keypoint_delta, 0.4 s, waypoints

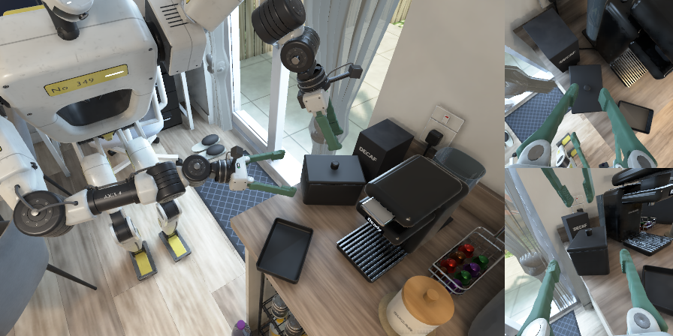R 99 645 594, 97 18 15, 15 4 -99, 124. L 216 529 611, 45 89 -11, -24 1 -97, 44. Camera 748, 1 73 69, 100 -1 0

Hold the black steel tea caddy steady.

R501530500500499499500496499 L499530502502498498502499498
